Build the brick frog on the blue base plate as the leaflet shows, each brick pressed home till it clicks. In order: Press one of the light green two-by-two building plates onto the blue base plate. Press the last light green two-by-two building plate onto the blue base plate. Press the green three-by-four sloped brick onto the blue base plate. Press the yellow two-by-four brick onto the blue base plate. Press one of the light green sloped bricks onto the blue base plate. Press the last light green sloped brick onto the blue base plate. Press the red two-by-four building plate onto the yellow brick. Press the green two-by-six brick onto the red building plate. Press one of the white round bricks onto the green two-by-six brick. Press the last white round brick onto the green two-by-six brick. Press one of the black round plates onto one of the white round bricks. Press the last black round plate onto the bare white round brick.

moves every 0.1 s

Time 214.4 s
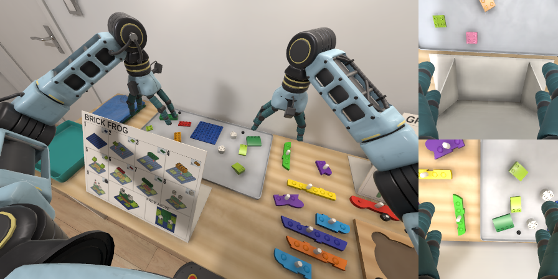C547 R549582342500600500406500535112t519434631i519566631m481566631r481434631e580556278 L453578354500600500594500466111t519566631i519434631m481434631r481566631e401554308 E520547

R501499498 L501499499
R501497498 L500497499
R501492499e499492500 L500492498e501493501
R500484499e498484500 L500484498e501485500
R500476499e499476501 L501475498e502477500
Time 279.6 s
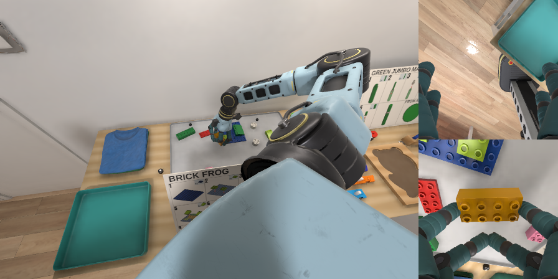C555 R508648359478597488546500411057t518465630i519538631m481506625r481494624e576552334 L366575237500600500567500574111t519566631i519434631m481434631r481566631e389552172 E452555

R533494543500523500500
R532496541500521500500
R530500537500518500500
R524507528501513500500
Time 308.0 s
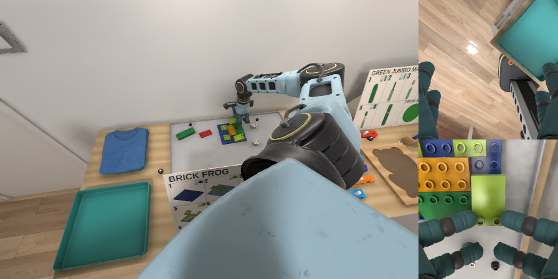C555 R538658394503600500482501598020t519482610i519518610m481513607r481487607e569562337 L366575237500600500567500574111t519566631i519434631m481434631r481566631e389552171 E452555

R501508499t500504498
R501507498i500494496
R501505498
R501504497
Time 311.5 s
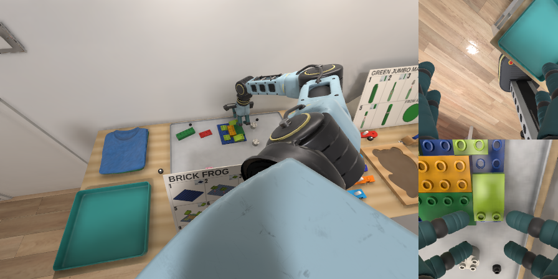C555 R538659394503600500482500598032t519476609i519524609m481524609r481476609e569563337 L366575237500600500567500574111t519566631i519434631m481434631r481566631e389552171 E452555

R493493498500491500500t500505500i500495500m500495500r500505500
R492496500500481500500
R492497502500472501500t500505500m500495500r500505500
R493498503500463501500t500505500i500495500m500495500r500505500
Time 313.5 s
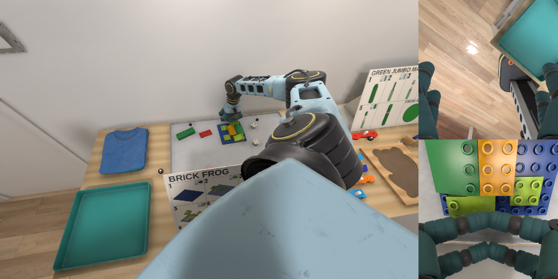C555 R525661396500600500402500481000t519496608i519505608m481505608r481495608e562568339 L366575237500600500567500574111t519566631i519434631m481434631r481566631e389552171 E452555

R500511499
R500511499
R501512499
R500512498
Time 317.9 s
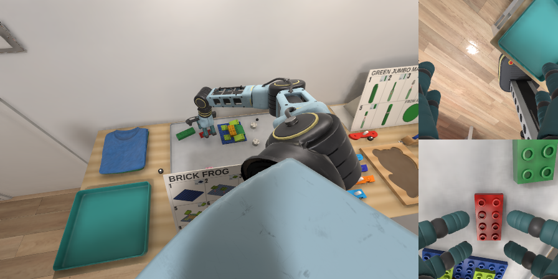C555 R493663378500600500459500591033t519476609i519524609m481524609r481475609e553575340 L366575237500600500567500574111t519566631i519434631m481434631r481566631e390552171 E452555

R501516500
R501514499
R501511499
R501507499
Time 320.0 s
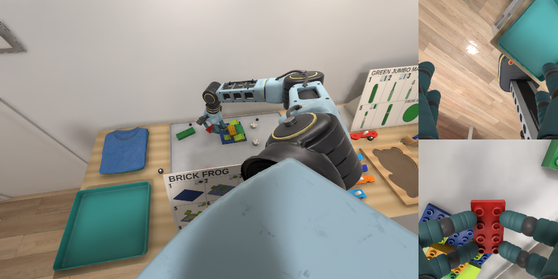C555 R503655378500600500425499566019t519483609i519518609m481518609r481482609e561569340 L366575237500600500567500574111t519566631i519434631m481434631r481566631e390552171 E452555

R537492501499452499500i500489493m500488492r500511493
R538492501500452499500t500507495i500488492r500512492
R538493502500452500500t500508495m500487492
R539494502500453500500t500507496i500489493m500488493r500512493
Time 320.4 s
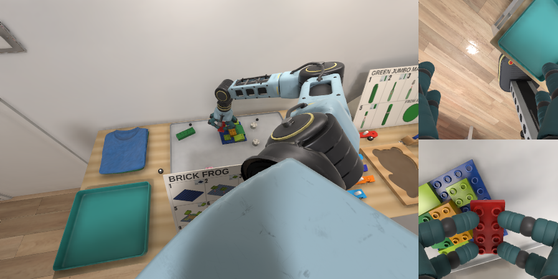C555 R515653378500600500402500518014t519485607i519516608m481516608r481482609e568562338 L366575237500600500567500574111t519566631i519434631m481434631r481566631e389552172 E452555

R538498502499459500500t500505497i500491494m500490494r500511494
R536503501500468499500t500503498i500493495m500492495r500510495
R526510500500480499500t500503499i500495497m500494497r500507497
R515515500t500502500i500497499m500496499r500505498
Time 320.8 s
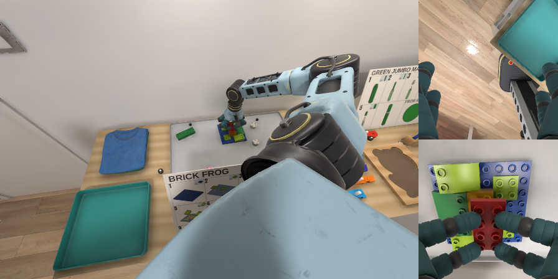C555 R525655379500600500401500483012t519486607i519514607m481514608r481485608e573557336 L366575237500600500567500574111t519566631i519434631m481434631r481566631e389552172 E452555

R506512500t500501500i500498500m500497499r500504498
Rt500499501i500500501m500499500r500502499
R501502499500500500500
hold
Ri500501501m500500499r500501499
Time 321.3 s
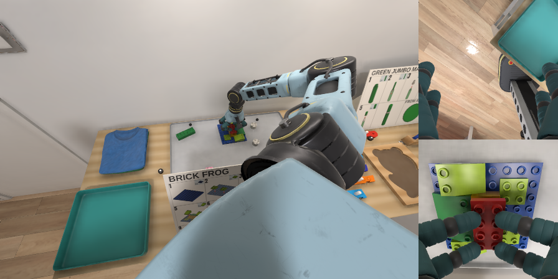C555 R526657379500600500402500482012t519486608i519514608m481514608r481484609e572558336 L366575237500600500567500574111t519566631i519434631m481434631r481566631e389552172 E452555

Ri500502501m500501500
R501500500502500500500r500500499
R502502501507499501500t500498501
R502504502508499502500
R501505501r500500501
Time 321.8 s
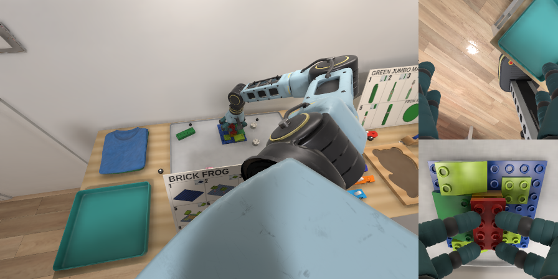C555 R527658380500600505402501481012t519486608i519514608m481515608r481484608e573557335 L366575237500600500567500574111t519566631i519434631m481434631r481566631e389552172 E452555

R501505501503500501500
R500504500
R500503500
hold
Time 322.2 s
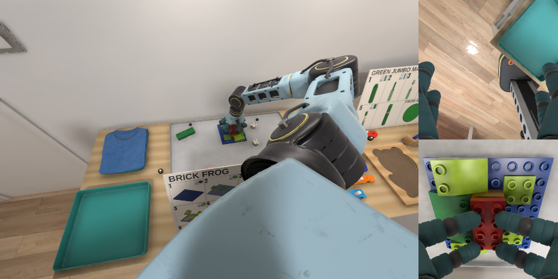C555 R526660380499600507402500481012t519486608i519514608m481515608r481484609e573558335 L366575237500600500567500574111t519566631i519434631m481434631r481566631e389552172 E452555

hold
hold
R501504499
R501508499
R501511499
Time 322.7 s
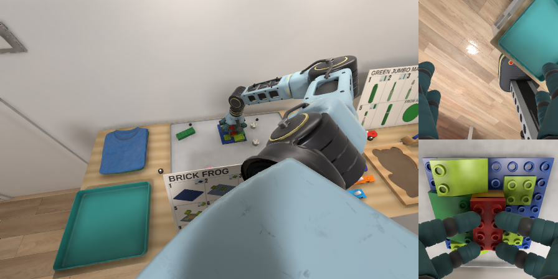C555 R527660381499600508402500481012t519486608i519514607m481515608r481484609e573558336 L366575237500600500567500574111t519566631i519434631m481434631r481566631e389552172 E452555

R501513499
R501513499t500500501i500501502m500499501r500501500
Rt500500501i500500501m500498500r500502499
Rt500501501i500498501m500496499r500504499
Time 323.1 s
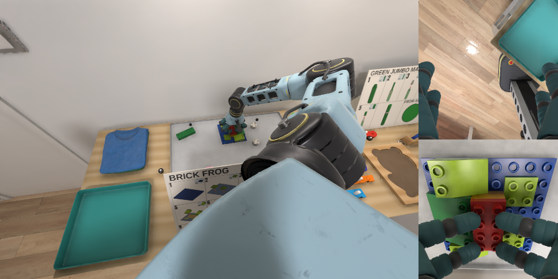C555 R527661381499600508402501481012t519486606i519514606m481515608r481484608e573559337 L366575237500600501567499574111t519566631i519434631m481434631r481566631e389552173 E452555

hold
hold
R501507499
R501504499
R501502499
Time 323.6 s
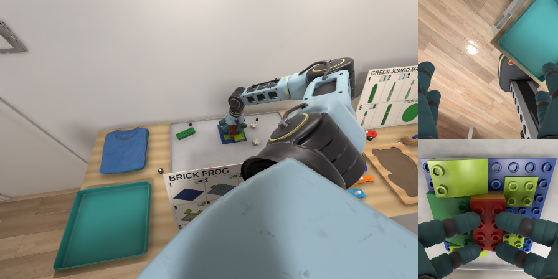C555 R527661381499600507402501481012t519486607i519514607m481515608r481484608e572559336 L366575237500600500567499574111t519566631i519434631m481434631r481566631e389552173 E452555

R501500499i500499500m500497499r500503499
R501500499t500501500m500499500r500501500
R501500499t500499500i500501500m500501500r500499500
Rt500496500i500503500m500503500r500496500
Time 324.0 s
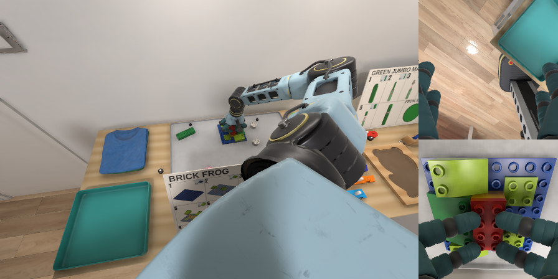C555 R527661380499600507402501481012t519486607i519514607m481515608r481484608e573558336 L366575237500600500567500574111t519566631i519434631m481434631r481566631e389552172 E452555

Rt500494500i500506500m500506500r500494500
Rt500490501i500510501m500509500r500491500
Rt500489502i500512502m500509500r500494500
Rt500493502i500510503m500504501
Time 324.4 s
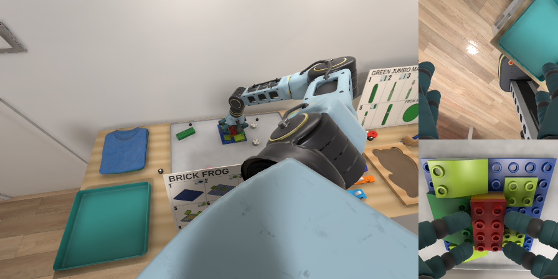C555 R527661380499600507402500481031t519476608i519523608m481524609r481476608e573558336 L366575237500600500567500574111t519566631i519434631m481434631r481566631e389552172 E452555

R500499499t500499502i500503502r500499501
R500495499
R500490499
R498485499i500499500
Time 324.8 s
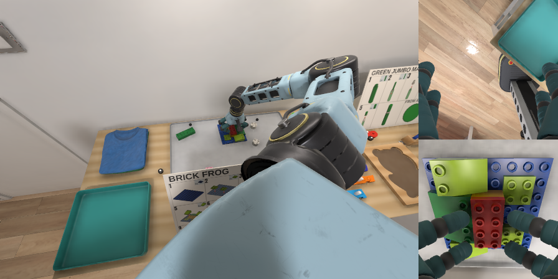C555 R527659380499600507402500481033t519476610i519525609m481524609r481476609e573558335 L366575237500600500567500574111t519566631i519434631m481434631r481566631e389552172 E452555

R492482499500501500500t500497502i500502502m500503502r500498502
R479485497500508500500
R466489496499516500500t500498501m500502501
R452496495498526500500
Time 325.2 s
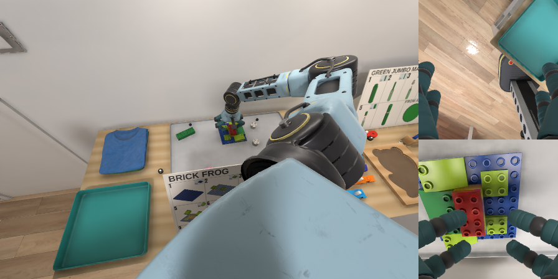C555 R519655380500600507400500491037t519473611i519526611m481527611r481474611e573558336 L366575237500600500567500574111t519566631i519434631m481434631r481566631e389552172 E452555

R444500496498534500500e468532512
R439503496498540500500e460534513
R437503496498542501500
R437504495498543501500
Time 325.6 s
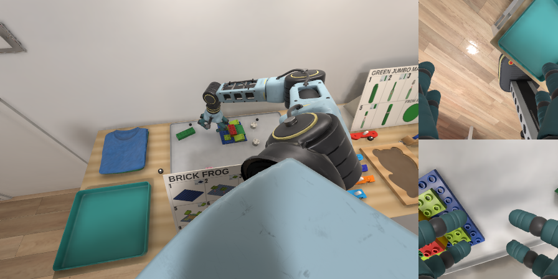C555 R500656379502600504406501534038t519473611i519527611m481527611r481474611e562568340 L366575237500600500567500574111t519566631i519434631m481434631r481566631e390552172 E452555

R437503494498543502500
R438503494499542502500
R441504493499541502500
R446504494499535502500
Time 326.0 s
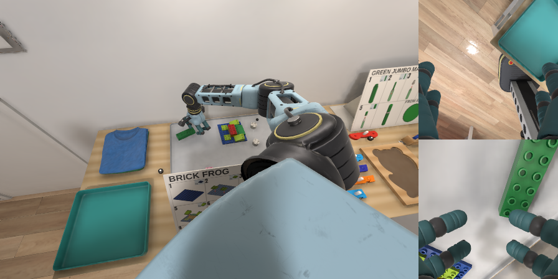C555 R480657377501600500432501574038t519473611i519527611m481527611r481474611e546577341 L366575237500600500567500574111t519566631i519434631m481434631r481566631e390552171 E452555

R453505495500528502500
R464506496500517501500
R475507497
R487505498
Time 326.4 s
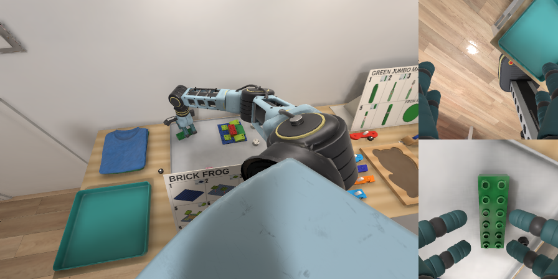C555 R469659376501600499448501585038t519473611i519527611m481527611r481474611e534581340 L366575237500600500567500574111t519566631i519434631m481434631r481566631e390552171 E452555

R494503499
R499500499501500501500
hold
hold
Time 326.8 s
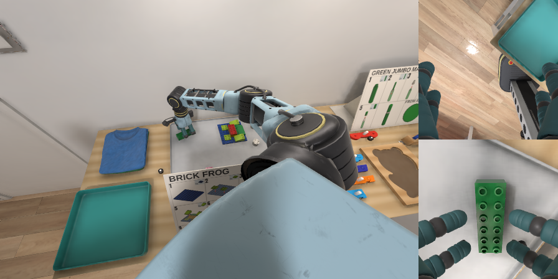C555 R468660376500600500448500586038t519473611i519527611m481527611r481474611e532582340 L366575237500600500567500574111t519566631i519434631m481434631r481566631e390552171 E452555

hold
R501506501
R501512502500501500500
R501517502
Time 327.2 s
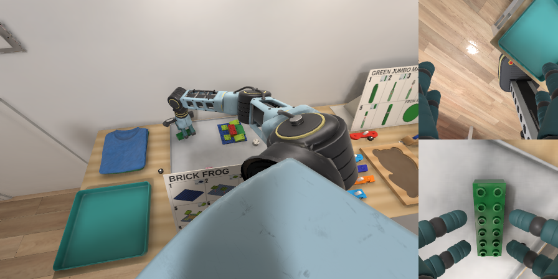C555 R468662376500600500449500586038t519473611i519527611m481527611r481474611e532582339 L366575237500600500567500574111t519566631i519434631m481434631r481566631e390552171 E452555

R501517501
R501514499
R501511499
R501507499
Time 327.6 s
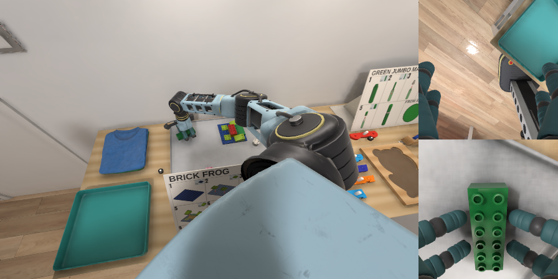C555 R468667376500600500449500586038t519473611i519527611m481527611r481474611e529584338 L366575237500600500567500574111t519566631i519434631m481434631r481566631e390552171 E452555

R501505500t500503498i500497498m500497498r500502498
hold
Rt500503498m500497498r500503498
Rt500504499i500497499m500496499r500504499
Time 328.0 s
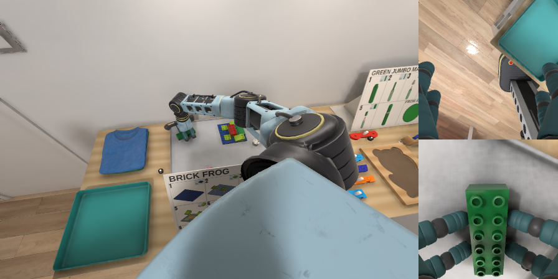C555 R468668377500600500449500586032t518476609i519524609m481524609r481476609e529585338 L366575237500600500567500574111t519566631i519434631m481434631r481566631e390552171 E452555

Rt500505500i500495500m500495500r500505500
Rt500501500i500497499m500497499r500503499
Rt500505497i500491495m500491495r500509495
Rt500509493i500485490m500486490r500514490
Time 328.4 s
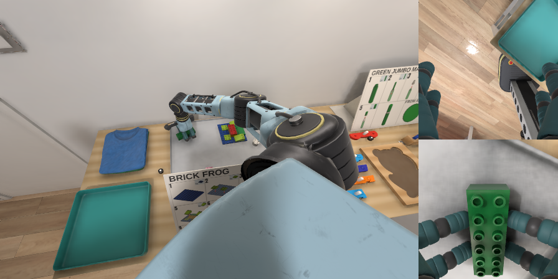C555 R468668377500600500449500586027t518479609i519522609m481521609r481479609e529585338 L366575237500600500567500574111t519566631i519434631m481434631r481566631e390552171 E452555

R501498499m500486490r500514490
R501492499t500508495m500487492r500513492
R502484500500501500500i500487492
R507473501500506500500t500507496
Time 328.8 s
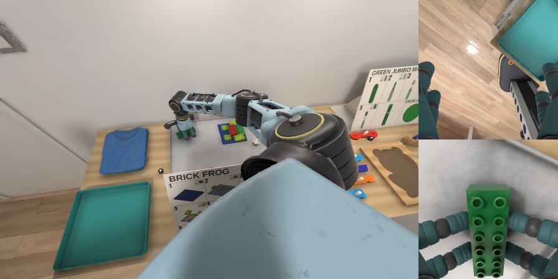C555 R468665377500600500449500586026t519479608i519521608m481521608r481479608e530584338 L366575237500600500567500574111t519566631i519434631m481434631r481566631e390552171 E452555

R515466501500513500500
R528469502500525500500e533484508
R538476502500537500500
R545485502499545500500
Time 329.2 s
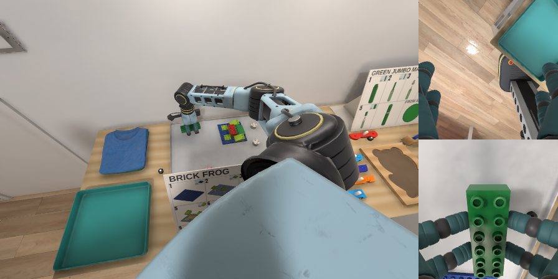C555 R477656377500600501476499597026t519479608i519521608m481521608r481479608e540580341 L366575237500600500567500574111t519566631i519434631m481434631r481566631e390552171 E452555

R549490502499549500500
R551493502499550500500
R551494503500550500500
R551494503500550500500
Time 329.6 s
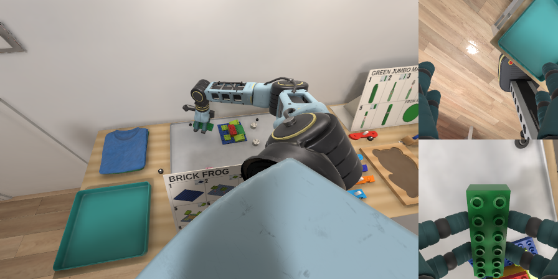C555 R493653378500600501532500595026t519479608i519521608m481521608r481479608e554575340 L366575237500600500567500574111t519566631i519434631m481434631r481566631e390552171 E452555

R550494503500550500500
R551494502499550500500
R551494501499550500500
R550495501499550500500
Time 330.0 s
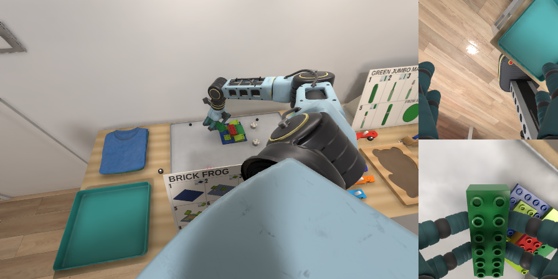C555 R510652379500600500578500563026t519479608i519521608m481521608r481479608e566568338 L366575237500600500567500574111t519566631i519434631m481434631r481566631e390552171 E452555

R549496500500548499500
R548500501500541499500
R544505501500532499500
R532511501500520500500
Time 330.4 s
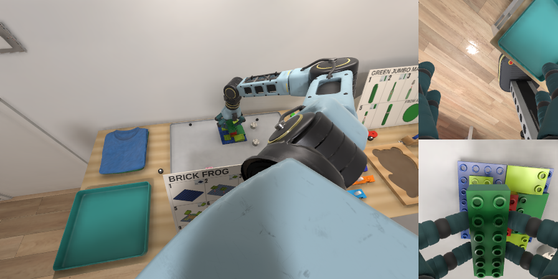C555 R525652379500600500597500523026t519479608i519521608m481521608r481479608e573558336 L366575237500600500567500574111t519566631i519434631m481434631r481566631e389552172 E452555

R519515500
R508513500
hold
R501502499
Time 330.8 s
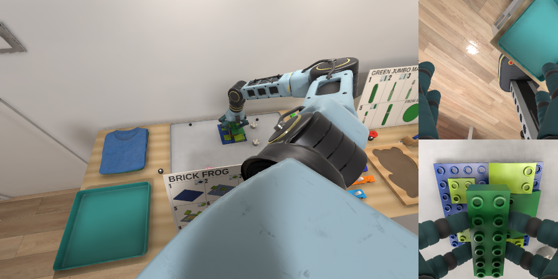C555 R528656379500600500598500517026t519479608i519521608m481521608r481479608e573558335 L366575237500600500567500574111t519566631i519434631m481434631r481566631e389552171 E452555

hold
hold
hold
R500502499500499499500
R500505499
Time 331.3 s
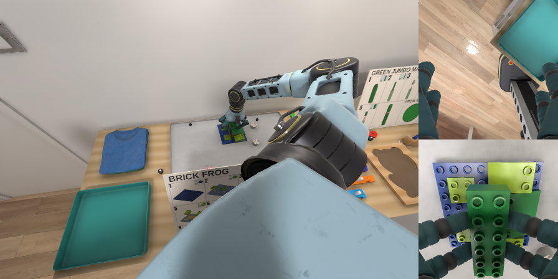C555 R528656379500600500598500518026t519479608i519521608m481521608r481479608e573558335 L366575237500600500567500574111t519566631i519434631m481434631r481566631e389552172 E452555

R501506499
R501506499
R501505499
R501504499
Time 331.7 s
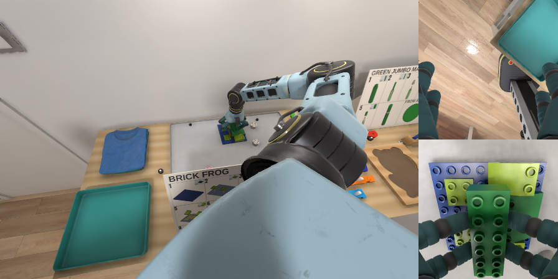C555 R528659379501600500598499518026t519479608i519521608m481521608r481479608e573560335 L366575237500600500567500574111t519566631i519434631m481434631r481566631e389552172 E452555

hold
R500501499
hold
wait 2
R500503499
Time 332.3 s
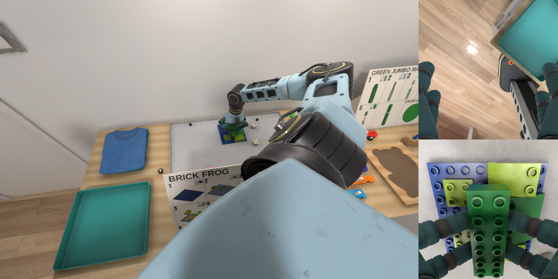C555 R528659379501600500598499518026t519479608i519521608m481521608r481479608e572561335 L366575237500600500567500574111t519566631i519434631m481434631r481566631e389552172 E452555

R501507499
R501510499
R501512499
R501512499
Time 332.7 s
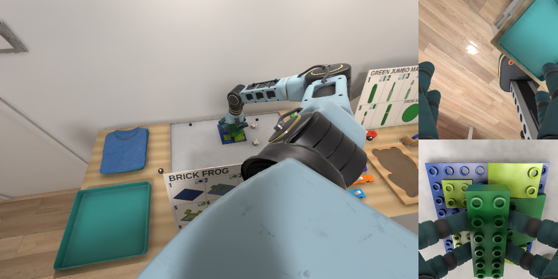C555 R528661380501600501598499518026t519479607i519521608m481521608r481479608e572562336 L366575237500600500567499574111t519566631i519434631m481434631r481566631e389552173 E452555

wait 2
Rt500508495i500486491m500487492r500513492
hold
Rm500486492
R501507499r500514492
R501503499m500486492
R501501499
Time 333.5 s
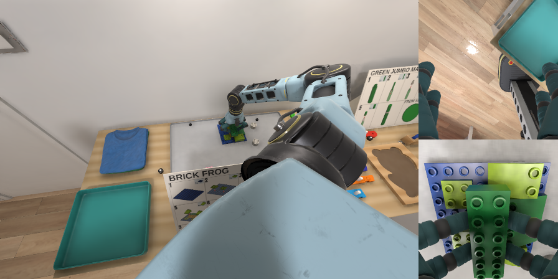C555 R528661380501600501598499518025t519479607i519521607m481521607r481479607e572562336 L366575237500600500567499574111t519566631i519434631m481434631r481566631e389552173 E452555

R501498499
R501498499t500504498i500492496m500493496r500507496
R501498499t500500499i500500499m500500499r500500499
Rt500498500i500502500m500502500r500498500
Rt500497501i500503501m500502501r500498501
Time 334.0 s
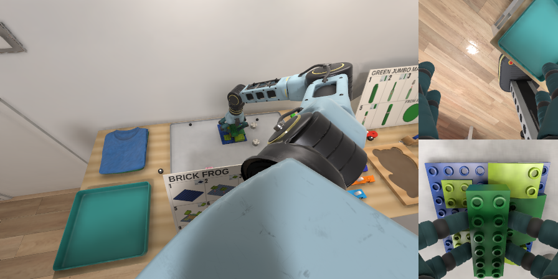C555 R528660379501600500598499518030t519477608i519523608m481523608r481477608e572561335 L366575237500600500567500574111t519566631i519434631m481434631r481566631e389552172 E452555

Rt500496503i500503503m500503503r500497503
Rt500496504i500504503m500504504r500496504
Ri500503502m500503503
Rt500499501m500502501r500498501
R500497499
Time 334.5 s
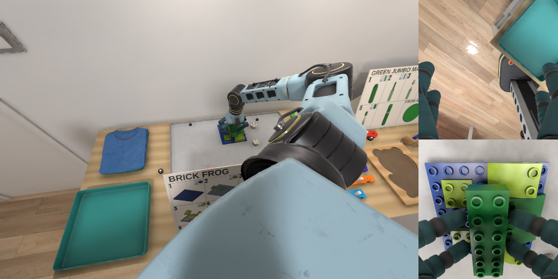C555 R528660379501600500598499518038t519473611i519527611m481527611r481473611e572561335 L366575237500600500567500574111t519566631i519434631m481434631r481566631e389552172 E452555

R500493499
R500488500
R501484500
R502481499
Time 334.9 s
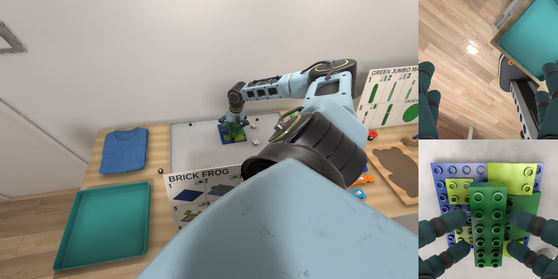C555 R528656379501600500598499518037t519473611i519527611m481527611r481473611e573559335 L366575237500600500567500574111t519566631i519434631m481434631r481566631e389552172 E452555

R505479497
R513480491500496500500t500503498i500497498m500497498r500503498
R525484484500491500500
R537490477499486500500t500503498m500497498r500503498
